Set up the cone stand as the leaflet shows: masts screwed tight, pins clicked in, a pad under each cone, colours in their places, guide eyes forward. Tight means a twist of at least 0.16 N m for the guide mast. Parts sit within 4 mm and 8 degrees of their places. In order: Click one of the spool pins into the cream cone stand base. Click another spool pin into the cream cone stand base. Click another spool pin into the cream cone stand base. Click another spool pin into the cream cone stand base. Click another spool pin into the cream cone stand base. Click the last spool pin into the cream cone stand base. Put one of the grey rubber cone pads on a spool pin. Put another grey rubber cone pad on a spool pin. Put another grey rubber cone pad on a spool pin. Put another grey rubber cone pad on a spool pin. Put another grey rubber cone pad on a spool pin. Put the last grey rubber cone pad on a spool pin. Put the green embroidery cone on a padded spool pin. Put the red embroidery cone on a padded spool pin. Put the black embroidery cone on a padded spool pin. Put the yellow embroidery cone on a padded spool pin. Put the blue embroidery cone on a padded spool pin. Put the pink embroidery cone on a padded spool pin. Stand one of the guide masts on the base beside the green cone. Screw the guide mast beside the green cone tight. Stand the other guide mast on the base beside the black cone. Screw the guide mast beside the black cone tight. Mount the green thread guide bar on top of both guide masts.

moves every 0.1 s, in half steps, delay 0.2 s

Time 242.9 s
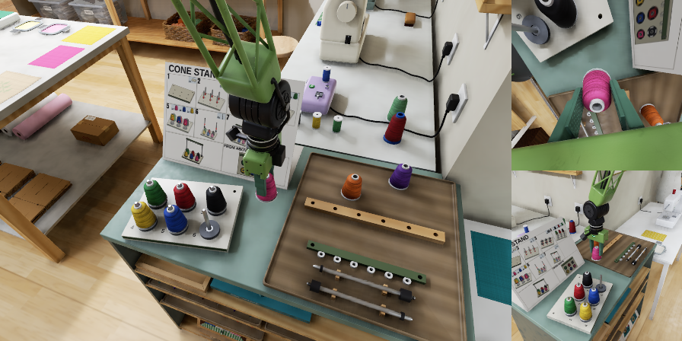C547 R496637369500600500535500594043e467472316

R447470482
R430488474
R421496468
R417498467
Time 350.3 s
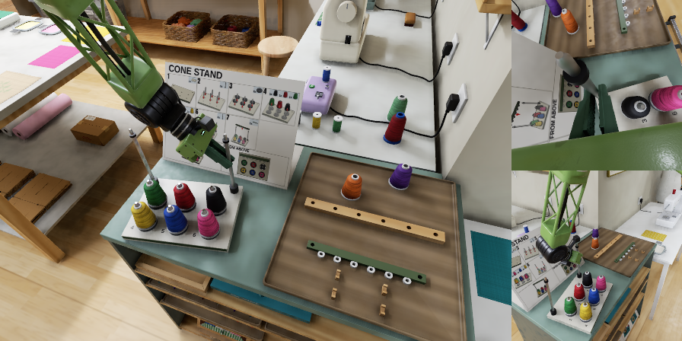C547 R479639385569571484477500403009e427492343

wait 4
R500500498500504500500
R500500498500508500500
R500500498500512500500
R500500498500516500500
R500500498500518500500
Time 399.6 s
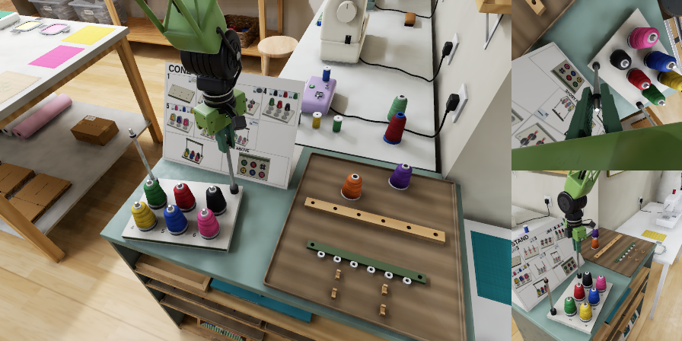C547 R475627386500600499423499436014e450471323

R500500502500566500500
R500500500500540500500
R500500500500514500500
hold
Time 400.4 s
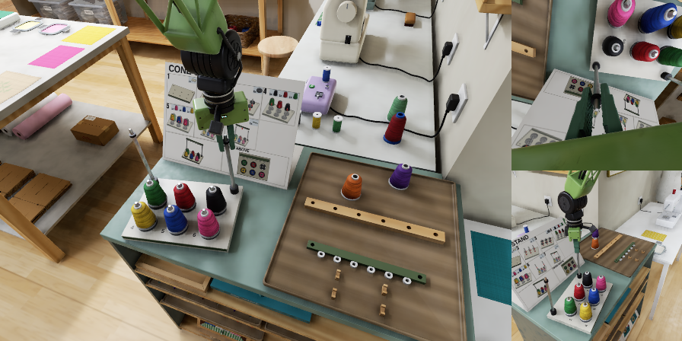C547 R475627386499600499403499476022e451471323

hold
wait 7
R500500500500494500500
R500500500500472500500
R500500500500450500500
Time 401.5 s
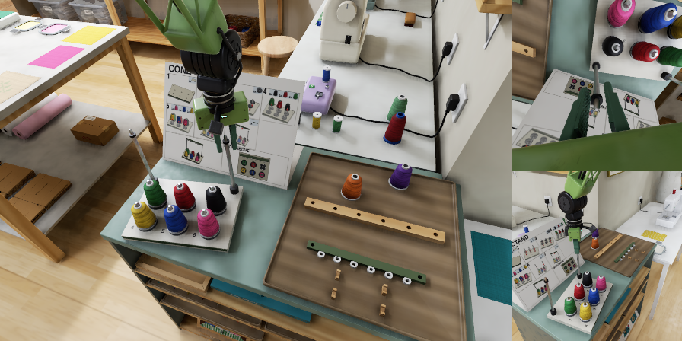C547 R475627386499600499403499474025e451471323

R500500500500440500500
R500500500500438500500
R500500500500436500500
R500500500500436500500
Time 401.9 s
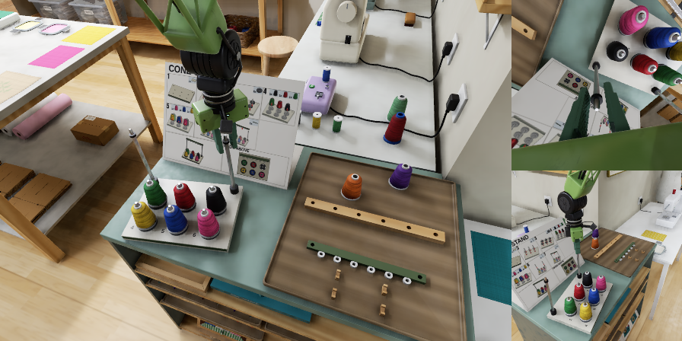C547 R475627386500600499418499443025e450471323

R500500500500438500500
R500500500500438500500
R500500500500438500500
R502500498498438500500
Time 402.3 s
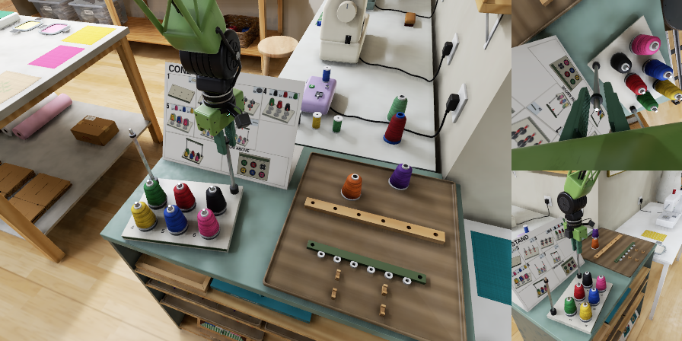C547 R475627386501600499453499412025e450471323

R502500498498438500500
R500500500500438500500
R500500502500438500500
R500500502500438500500
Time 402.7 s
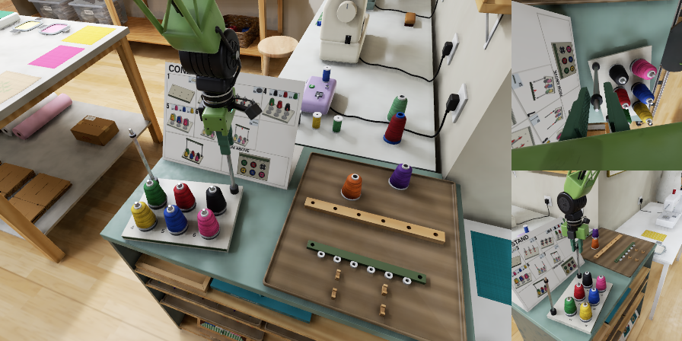C547 R476627386501600498498498400025e450471323

R500500500500438502500
R500500500500438502500
R500500500500438500500
R500500500500438500500
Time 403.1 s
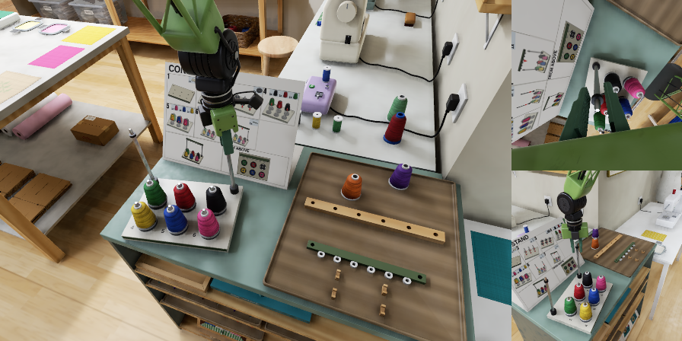C547 R476627386501600499543499410025e450471323

R500500500500438500500
R500500500500438500500
R500500500500438500500
R500500500500438500500
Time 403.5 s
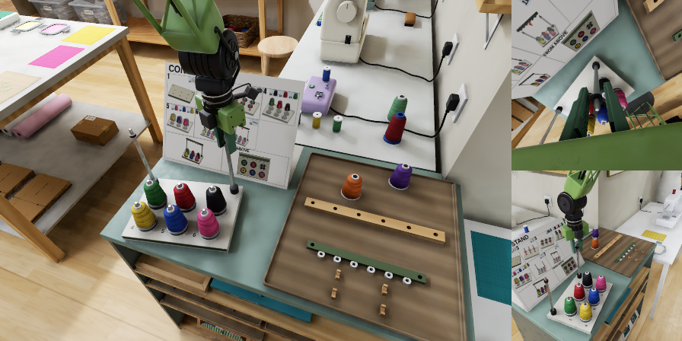C547 R476627387502600500582499443025e450471323

R500500500500438500500
R500500500500438500500
R500500500500438500500
R500500498500438500500
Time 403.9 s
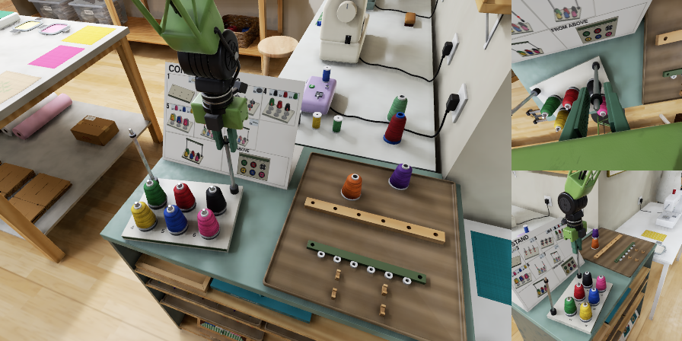C547 R476627387501600500598499480025e450470322

R500500500500444500500
R500500500500466500500
hold
R500500500500498500500
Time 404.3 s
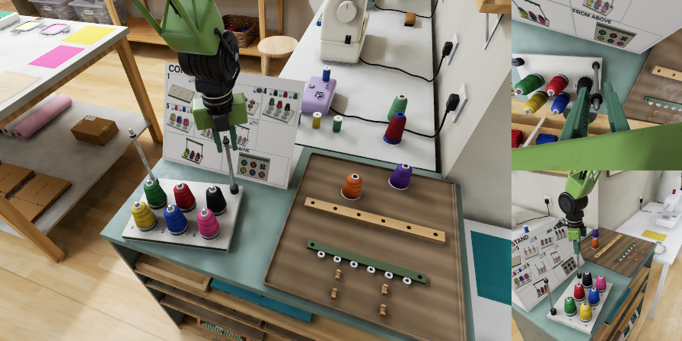C547 R475627387501600501598499522025e450470322

hold
hold
R502500502
hold
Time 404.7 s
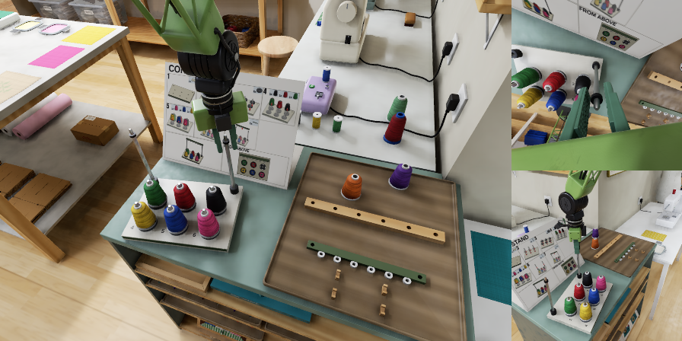C547 R475627387501600501597499524025e450470322

hold
R500500500500500500475
hold
hold
hold
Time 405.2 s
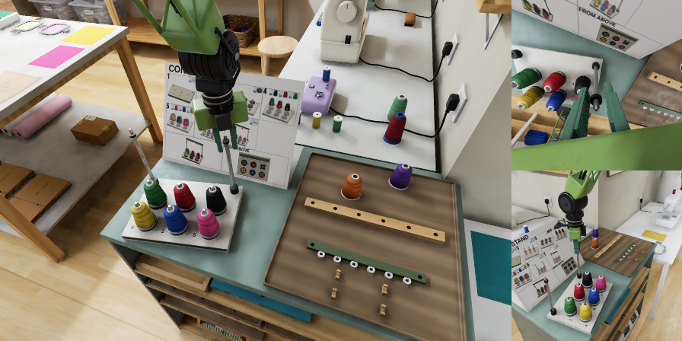C547 R475627387501600501597499524021e450470322

R500500500
hold
hold
hold
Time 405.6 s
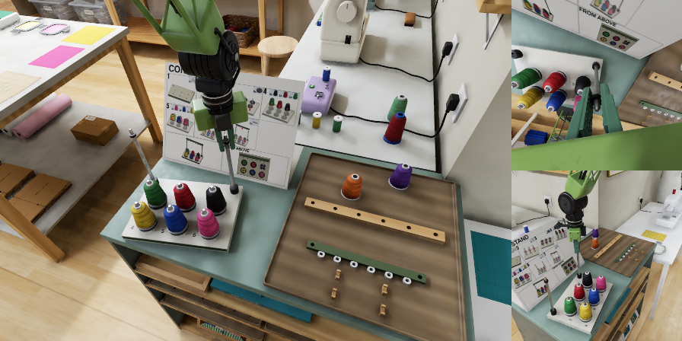C547 R475627387501600501597499524014e450470322

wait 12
R500500500500508500500
R500500498500534500500
R500500498500560500500
R500500500498570500500
R500500500500572500500
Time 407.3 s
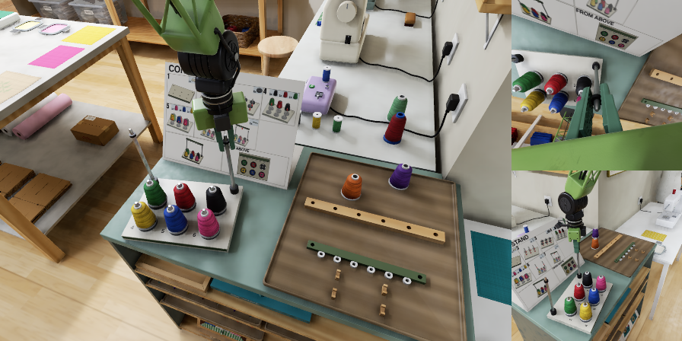C547 R475627387501600501600499508014e450470322

R500500498500574500500
R500500498500574500500
R500500498500574500500
R500500500500572500500
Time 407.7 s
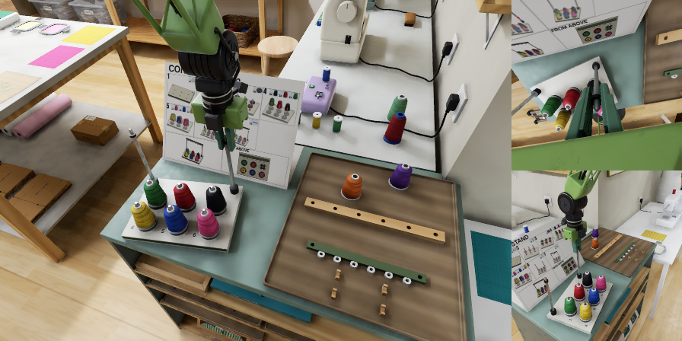C547 R476627387501600500589499455014e450471323

R500500500500572500500
R500500500500574500500
R500500500500574500500
R500500500500572500500
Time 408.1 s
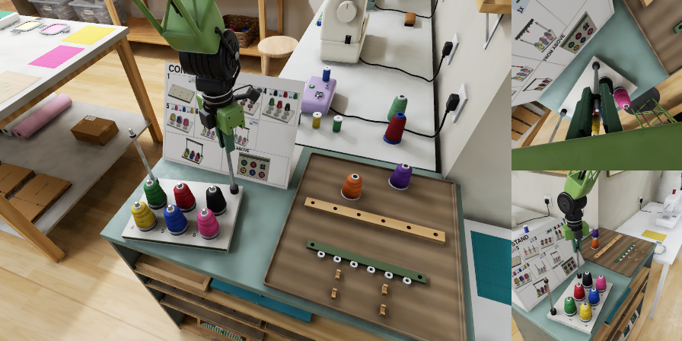C547 R476627386501600499554499416014e450471323

R500500500500572498500
R500500500500574498500
R500500500500574500500
R500500500500572500500
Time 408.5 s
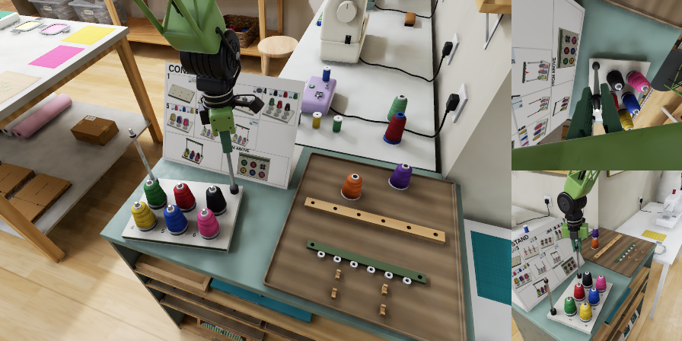C547 R476627386501600499502499400014e450471323

R500500500500572500500
R500500500500574500500
R500500500500574500500
R500500500500572500500
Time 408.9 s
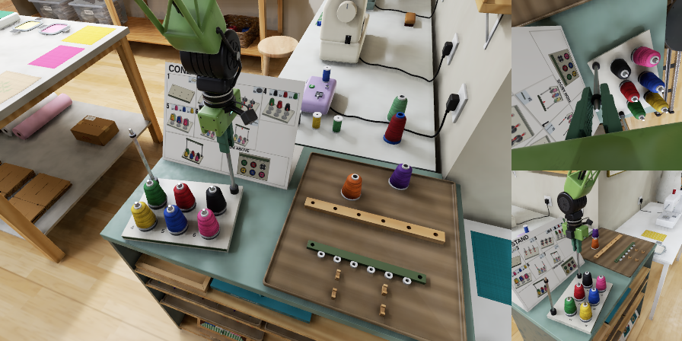C547 R476627386500600498444499417014e450471323

R500500500500572500500
R500500500500574498500
R500500500500568498500
R500500500500542500500
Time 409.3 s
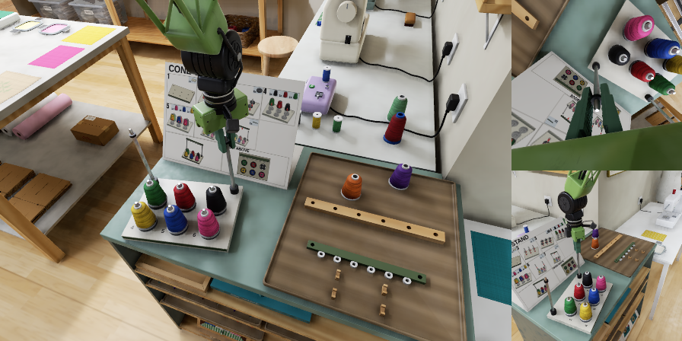C547 R475627385499600499412499452014e451471323

R500500500500516500500
hold
hold
R500500500500500500515
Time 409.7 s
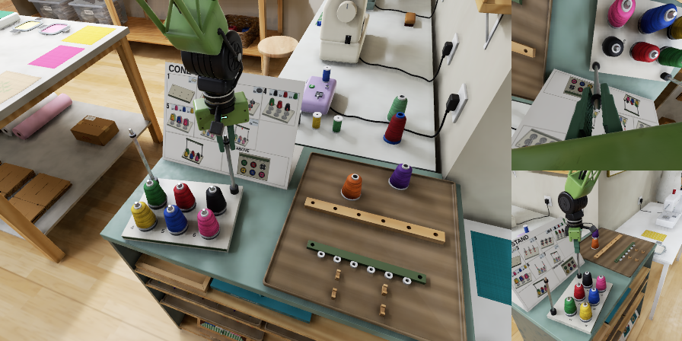C547 R475627385499600499403499476014e451471323

R500500500500500500510
hold
hold
hold
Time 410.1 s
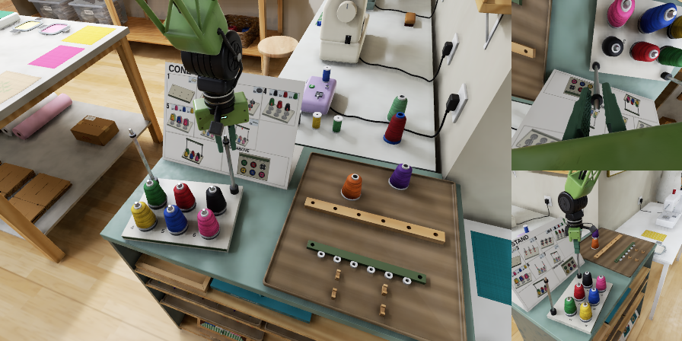C547 R475627385499600499403499476025e451471323

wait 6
R500500500500486500500
R500500500500462500500
R500500500500444500500
R500500500500438500500
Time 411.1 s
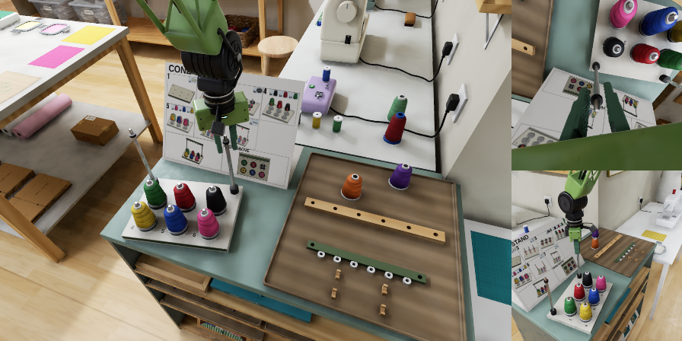C547 R475627385499600499409499459025e451471323

R500500500500438500500
R500500500500438500500
R500500500500438500500
R500500500500438500500
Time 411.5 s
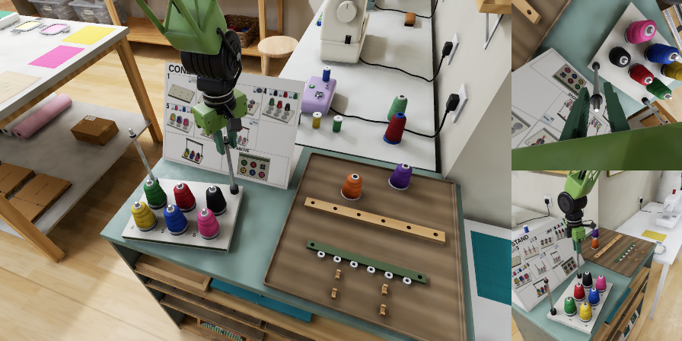C547 R475627385500600499437499422025e450471323

R500500502500438500500
R502500502500438500500
R502500500498438500500
R500500498498436500500
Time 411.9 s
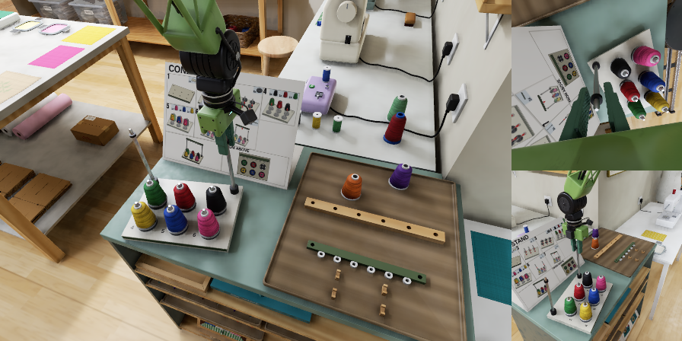C547 R476627386501600499473499404025e450471323

R500500500500436500500
R500500500500438500500
R502500500500438500500
R500500500500438502500
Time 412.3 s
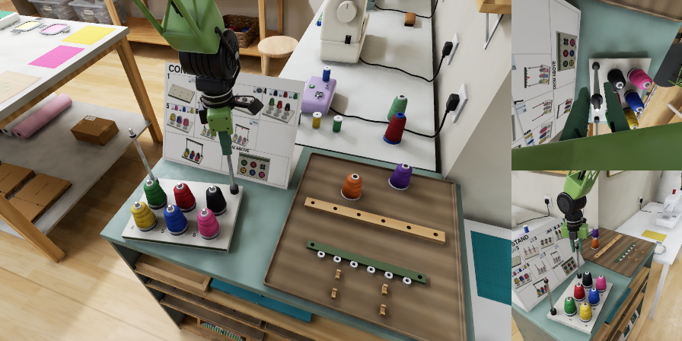C547 R476627386502600499519498402025e450471323

R500500500500438502500
R500500500500438500500
R500500500500438500500
R500500500500438500500
